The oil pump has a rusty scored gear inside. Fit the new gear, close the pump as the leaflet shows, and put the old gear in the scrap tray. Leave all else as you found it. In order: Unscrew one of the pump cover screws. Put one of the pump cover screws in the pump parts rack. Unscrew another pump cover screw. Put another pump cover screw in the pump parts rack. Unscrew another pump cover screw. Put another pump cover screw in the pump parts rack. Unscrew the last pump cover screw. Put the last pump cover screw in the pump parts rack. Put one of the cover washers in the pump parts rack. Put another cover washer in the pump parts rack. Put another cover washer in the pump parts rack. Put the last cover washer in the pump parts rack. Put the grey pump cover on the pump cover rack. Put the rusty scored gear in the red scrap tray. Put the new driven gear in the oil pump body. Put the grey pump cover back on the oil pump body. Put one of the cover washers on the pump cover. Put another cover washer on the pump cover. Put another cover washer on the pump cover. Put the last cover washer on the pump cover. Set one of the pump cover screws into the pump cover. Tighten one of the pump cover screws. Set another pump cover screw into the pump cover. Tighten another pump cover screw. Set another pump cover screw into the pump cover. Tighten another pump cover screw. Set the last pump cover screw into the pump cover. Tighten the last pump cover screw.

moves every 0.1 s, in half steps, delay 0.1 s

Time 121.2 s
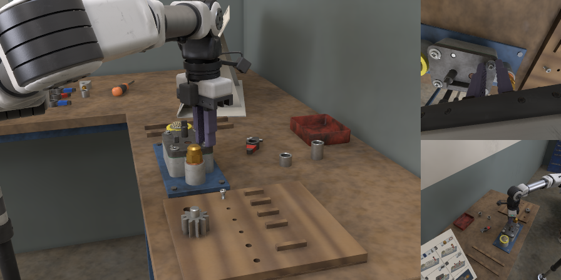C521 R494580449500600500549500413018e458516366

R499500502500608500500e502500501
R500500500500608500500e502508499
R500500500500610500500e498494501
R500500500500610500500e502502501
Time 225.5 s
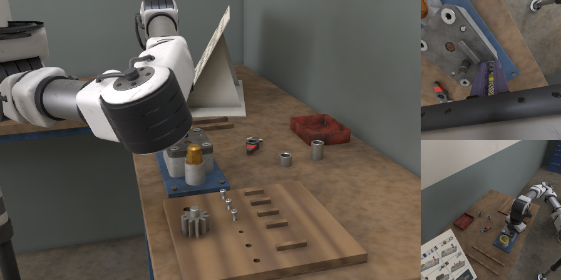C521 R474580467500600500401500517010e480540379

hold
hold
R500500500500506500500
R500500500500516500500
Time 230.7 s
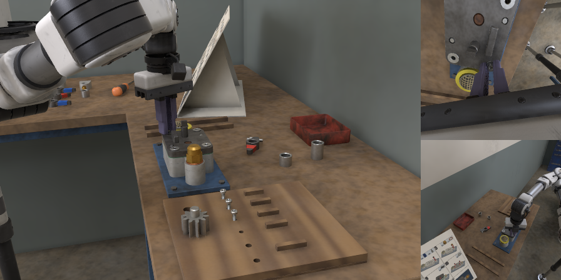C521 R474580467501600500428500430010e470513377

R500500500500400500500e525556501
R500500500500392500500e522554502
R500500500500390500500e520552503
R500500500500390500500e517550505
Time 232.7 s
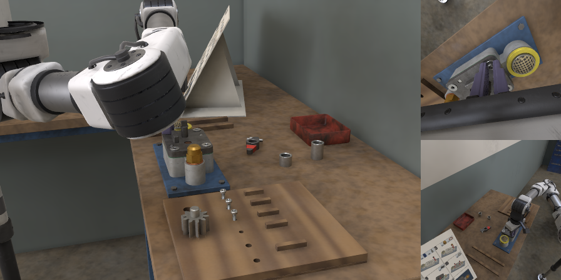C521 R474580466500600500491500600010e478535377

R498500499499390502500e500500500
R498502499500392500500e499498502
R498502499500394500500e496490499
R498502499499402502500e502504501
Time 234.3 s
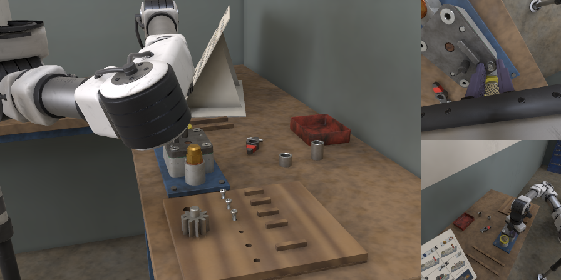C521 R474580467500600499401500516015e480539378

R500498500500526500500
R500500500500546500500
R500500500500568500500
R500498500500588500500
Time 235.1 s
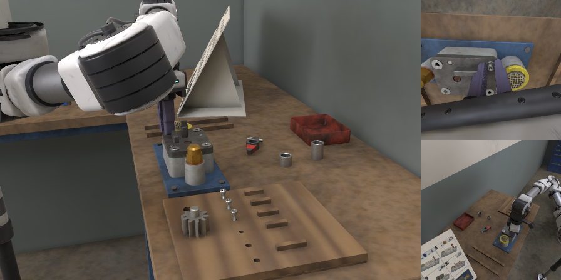C521 R474580467500600500469500595015e475524377

R500500500500610500500
R500500500500610500500e481460501
R500498500500608500500e492486498
R500500500502608501500e495494496
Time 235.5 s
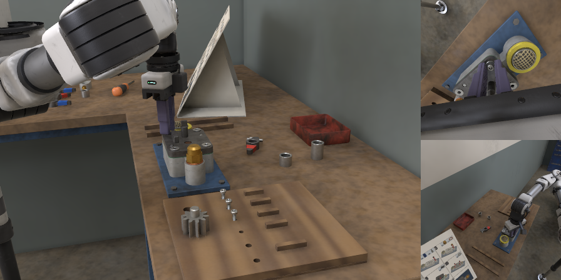C521 R474580466500600499538501593015e471517377

R500500500502610501500e499502498
R500500500500610500500e498496499
R500502500500610500500e500502500
R500500500500610500500e502506501
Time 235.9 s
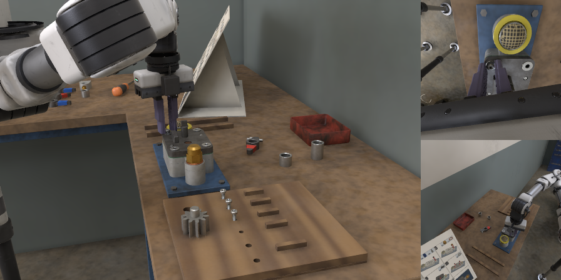C521 R474580467500600500593500538015e471516376

R500500500500608500500e500502500
R500500500500608500500e502500501
R500500500500610500500e500496500
R500500500500610500500e500498500
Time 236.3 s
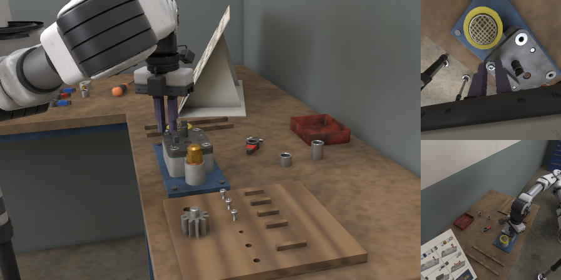C521 R474580467500600500592500460015e471516376

R500502500500610500500e498496501
R500500500500608500500e504508501
R500500500500608500500e499496502
R499500502500610500500e501502502
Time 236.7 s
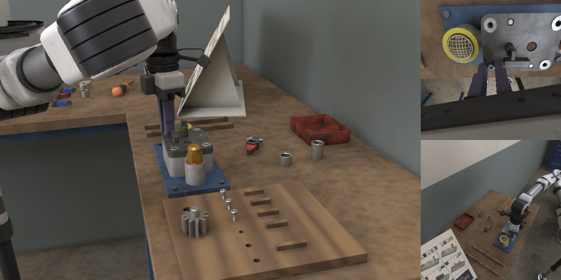C521 R474580467500600500535500406015e471516376

R498500499498610499500e497492503
R500500500500610500500e500502500
R500500500500608500500e500498500
R500500500500598500500e504510499
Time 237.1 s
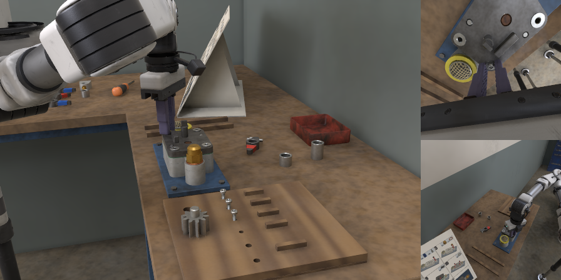C521 R474580467500600500457500410015e471516377

R500500500500584500500e500500500
R500500500500562500500e494488500
R500500500500542500500e493480502
R500500500500522500500
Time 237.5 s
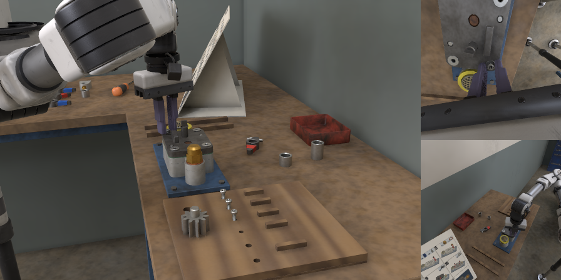C521 R474580467500600500416500446015e471515377

hold
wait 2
R500500500500498500485
hold
hold
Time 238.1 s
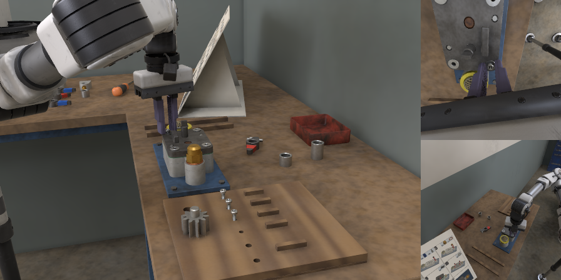C521 R474580467500600500413500450014e470514377

hold
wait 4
R500500500500494500500
R500498500500484500500
R500498500500466500500
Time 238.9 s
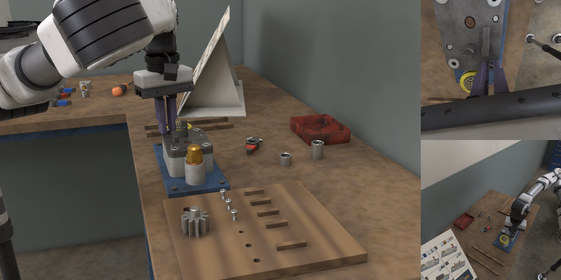C521 R474580467501600500414500449010e470514377

R500498500500444500500
R500498500500422500500
R500498500500404500500e521552500
R500498500500394500500e522556502
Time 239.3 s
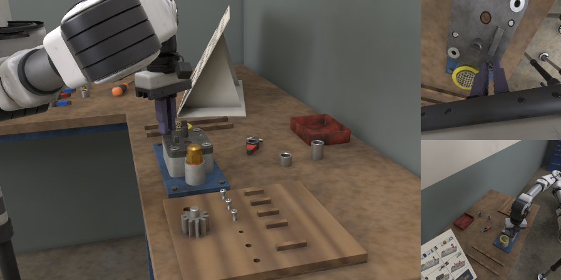C521 R474580467500600500440500420010e472519376

R499498502500392500500e522554504
R499498502500392500500
R499498502500390500500
R499498502500390500500e513532506
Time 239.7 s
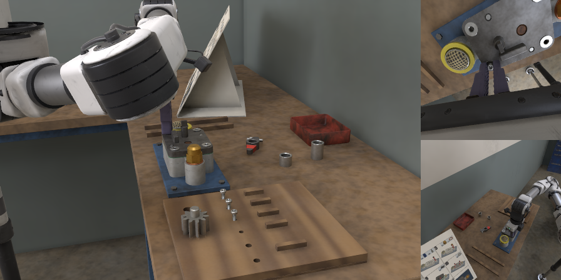C521 R474580467500600500523500403010e478533377

R499498502502390501500e502510501
R499498502502392501500e502510501
R499498502500392500500e500498500
R499498502500390500500e500502500
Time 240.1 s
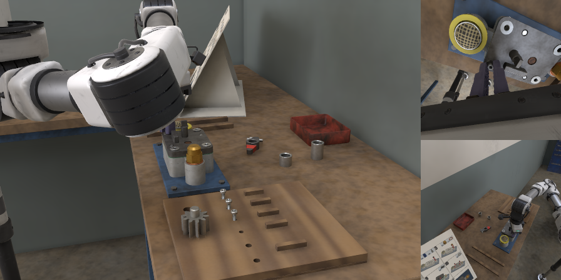C521 R474580466500600500586500449010e478535378

R499500502501390502500e496492499
R499500504501390502500e502504501
R499500504502390501500e498496499
R499500504502390501500e501504502
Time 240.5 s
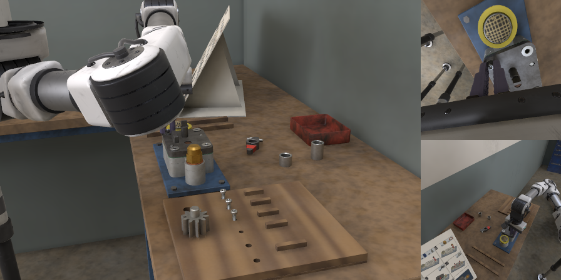C521 R474580466500600499596500526010e478534377

R497500503500392500500e503504503
R497500503500392500500e501500502
R497500503501390502500e498498499
R497500503501390502500e499496498
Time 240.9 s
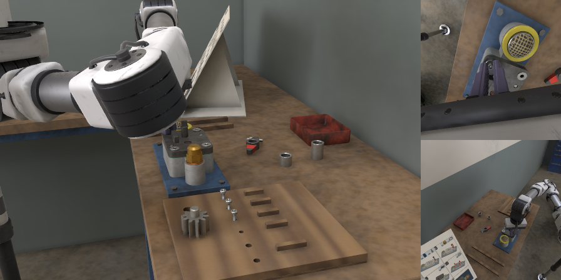C521 R474580466501600499557500582010e478535378

R498500501499390502500e504508501
R496500501499390502500e500498500
R496500501499390502500e500502500
R496500501499390502500e498490499
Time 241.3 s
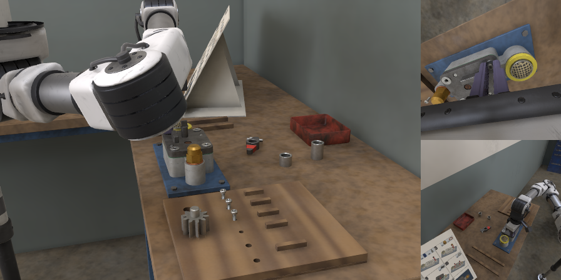C521 R474580466500600500481501598010e478535378

R496500501499390502500e502504501
R498500501499398502500e509522505
R498500499499408502500e512536508
R498500499500426500500
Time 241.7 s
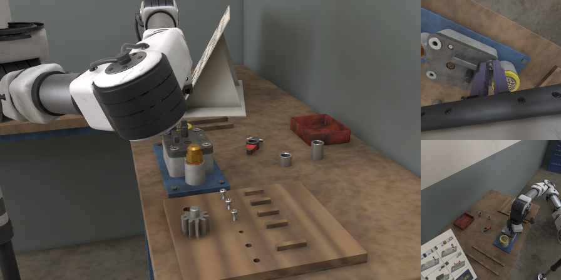C521 R474580467500600500413500549010e480539379

R498500499500448500500
R498500499500468500500
hold
hold
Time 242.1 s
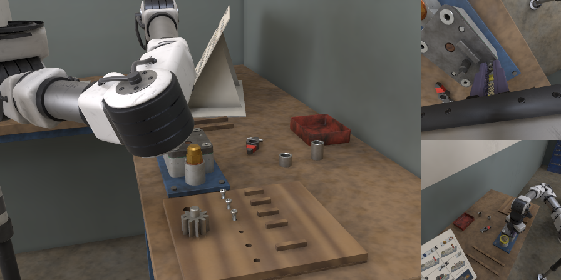C521 R474580467501600500402501518010e480542379

hold
R498500499499502502515
R498500499499502502505
hold
R498500499500500500500
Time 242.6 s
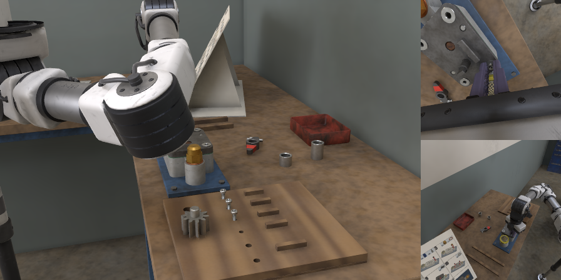C521 R474580467500600500401500516010e480542379

hold
hold
R502500501500508500500
R502500501500518500500
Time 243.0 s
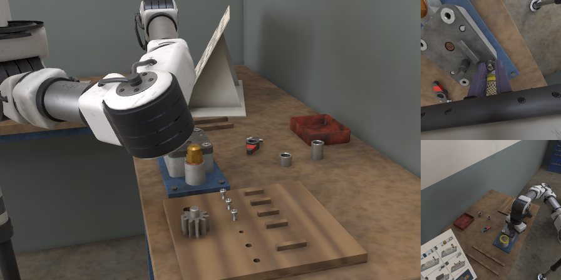C521 R474580467500600500401500517015e480542379

R500500500500534500500
R498500499500556500500
R498500499500578500500
R501500498500596500500
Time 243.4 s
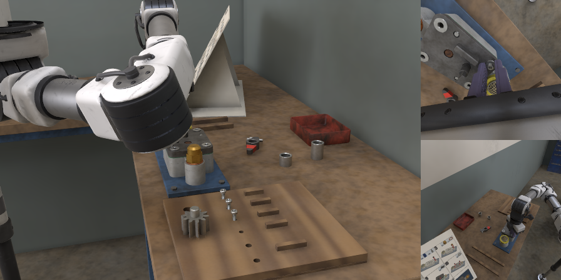C521 R474580467500600500408500540015e480539379

R500500500500606500500e482450491
R502498501500610500500e481446493
R502498501500610500500e481448495
R502500501502608501500e481450495
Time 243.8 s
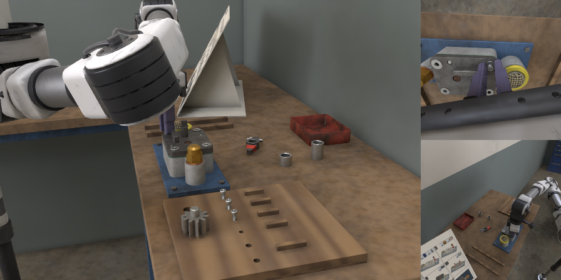C521 R474579467500600499469501595015e475526377

R500502500502608501500e478452496
R498500499500610500500
R498500499500610500500e483466501
R500498500500608500500e492486500
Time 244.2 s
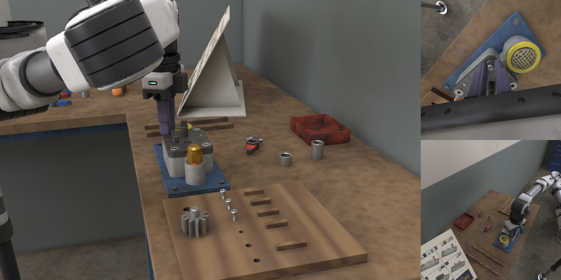C521 R474580467500600499547501588015e471517377

R500500500500608500500e496496499
R500500500500610500500e498498499
R500500500501610498500e499498498
R500500500501610498500e499498498
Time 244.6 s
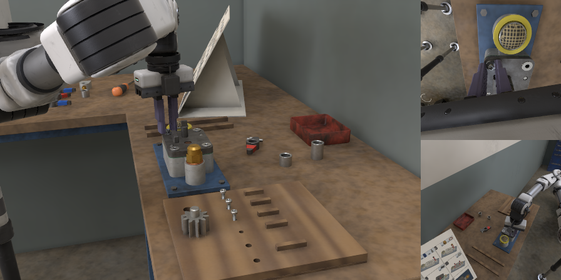C521 R474580467499600500593501538015e471516377

R500500500500608500500e504508499
R500500500500608500500e500498500
R500500500500610500500e500500500
R500500500500610500500e498498499
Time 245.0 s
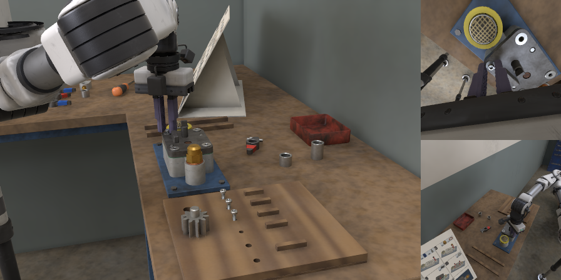C521 R474580467500600500592500460015e471516377

R500500500500610500500e504508499
R500500500500610500500e500496500
R499500502500608500500e502500501
R500500500500608500500e496492501
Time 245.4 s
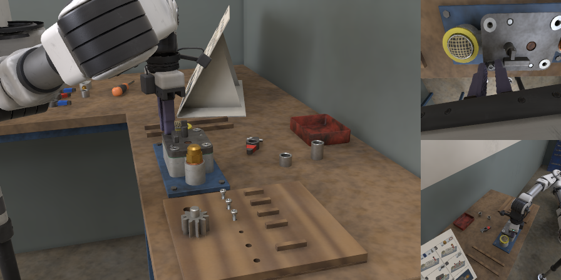C521 R474580467500600500535500406015e471516376

R500500500500610500500e500500500
R501498498500610500500e500504500
R500500500500602500500e504508501
R500500500500592500500e495488503
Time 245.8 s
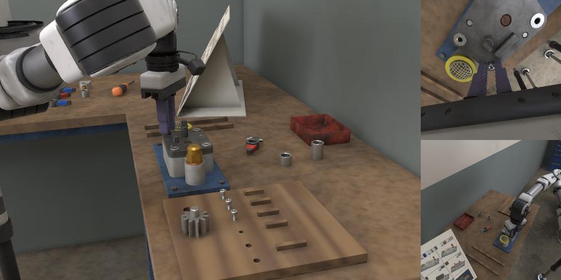C521 R474579467500600500449500414015e471516376

R499500502500574500500e491474504
R500500500500552500500e489474503
R500500500500530500500e493486502
R500500500500514500500
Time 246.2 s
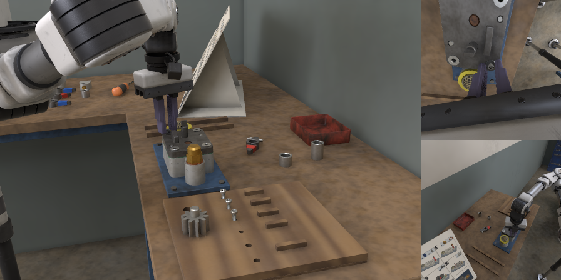C521 R474579467500600500415500448015e469512377

hold
hold
R500500500500498500485
hold
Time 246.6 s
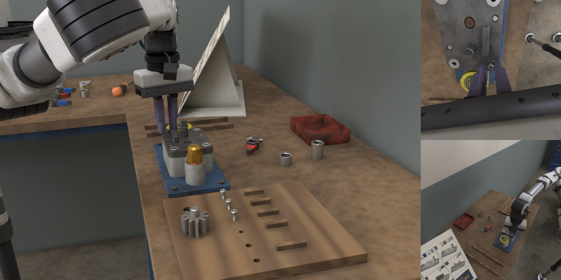C521 R474579467500600500413500451015e469512377

hold
hold
hold
hold
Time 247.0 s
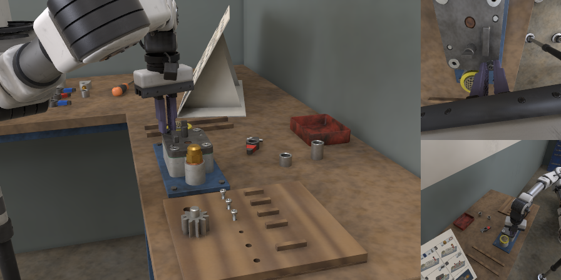C521 R474579467500600500413500450010e469512377

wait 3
R500500500500490500500
R500498500500476500500
R500500500500452500500
R500500500500432500500
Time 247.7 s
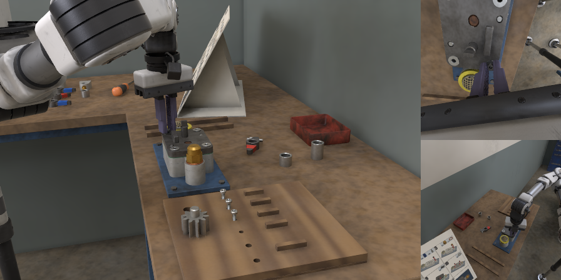C521 R474579467500600500424500435010e470514377

R500500500500412500500
R500500500500400500500e523554500
R500500500500392500500e524558503
R500500500500390500500e522554504
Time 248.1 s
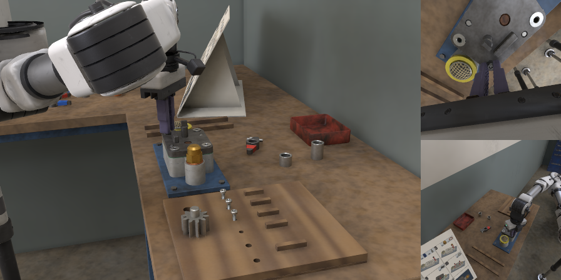C521 R474579467500600500484500401010e474525376

R500500500500392500500e519550505
R500500500500392500500e517550507
R499500502500390500500e513538506
R499500502500390500500e504510501
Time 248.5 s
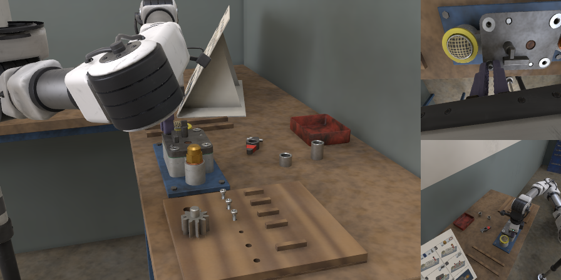C521 R474579467500600500551500414010e477532377

R499500502500390500500e504510501
R499500502500392500500e500498500
R499500502501392502500e500502500
R499500504501390502500e497490497
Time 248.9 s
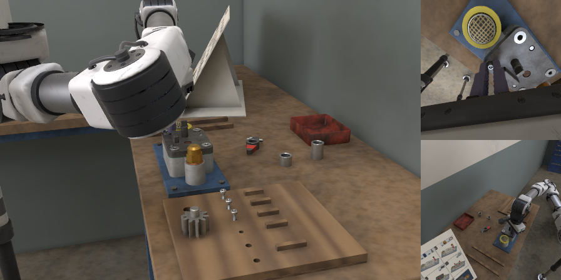C521 R474579466500600500599500486010e478535378

R499500504502390501500e500502500
R499500502502390501500e500502500
R499500502500390500500e502504501
R499500502500390500500e498494499
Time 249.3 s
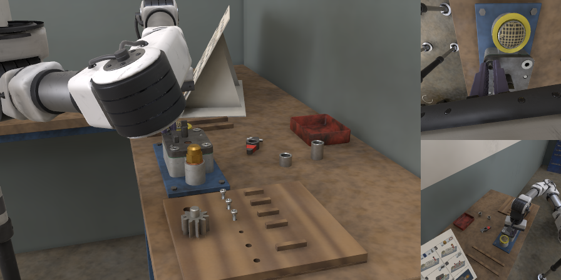C521 R474579466500600500584500554010e478535377

R498500501499392502500e500498500
R497500503501392502500e502506501
R498500501499390502500e502500501
R498500501500390500500e500500500
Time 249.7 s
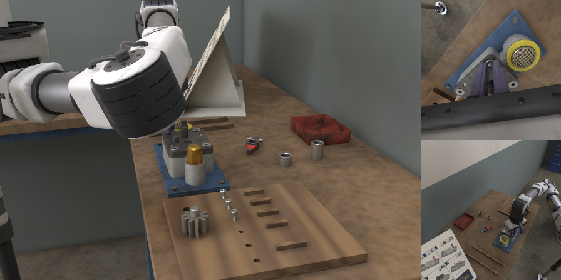C521 R474579466500600500521500598010e478535378

R498500501500390500500e497492497
R498500501499390502500e502506501
R498500499499392502500e498496499
R498500499499394502500e502502501
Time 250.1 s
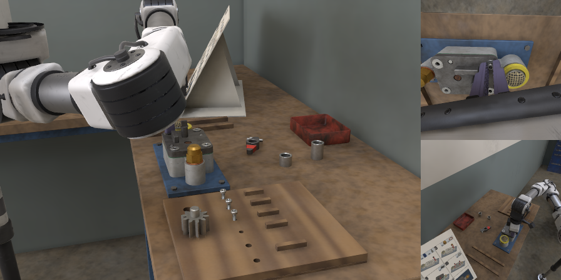C521 R474579467500600500436500577010e478535378

R498500499500402500500e507518506
R498500499500414500500e510532507
R498500499500436500500
R498500499500458500500
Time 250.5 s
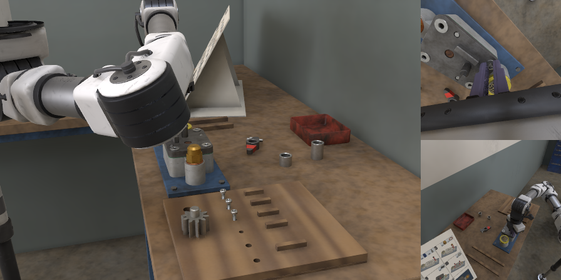C521 R474579467500600500405500530010e479538378

R498502499499480502500
hold
R498502499500500500500
R498502499500500500500
